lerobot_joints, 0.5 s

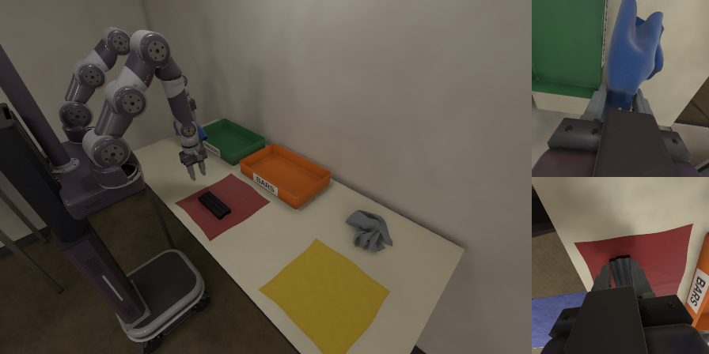R joints 0 40 -8 145 -165 -3 75, 328 -184 115, 0 1 -100, 100 0 0, 38. L joints -5 40 2 98 0 40 -85, 496 150 175, 0 0 -100, -100 0 0, 47. Torso joints 805. Base. Camera -31 -1001 760, 53 58 -62, 72 -69 -3
{"right_j1.pos": -0.3, "right_j2.pos": 39.9, "right_j3.pos": -8.3, "right_j4.pos": 145.1, "right_j5.pos": -164.9, "right_j6.pos": -3.1, "right_j7.pos": 75.2, "right_grip.pos": 40, "left_j1.pos": -5.1, "left_j2.pos": 39.9, "left_j3.pos": 2.5, "left_j4.pos": 97.6, "left_j5.pos": 0.1, "left_j6.pos": 39.9, "left_j7.pos": -85.1, "left_grip.pos": 49, "t1.pos": 805.4, "forward.pos": 0.0, "left.pos": 0.0, "turn_left.pos": 0.0}

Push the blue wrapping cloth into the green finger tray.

{"right_j1.pos": -0.3, "right_j2.pos": 39.8, "right_j3.pos": -8.3, "right_j4.pos": 145.3, "right_j5.pos": -164.9, "right_j6.pos": -3.0, "right_j7.pos": 75.2, "right_grip.pos": 40, "left_j1.pos": -5.2, "left_j2.pos": 39.7, "left_j3.pos": 2.5, "left_j4.pos": 97.8, "left_j5.pos": 0.1, "left_j6.pos": 39.9, "left_j7.pos": -85.1, "left_grip.pos": 44, "t1.pos": 805.4, "forward.pos": 17.3, "left.pos": -13.1, "turn_left.pos": 0.0}
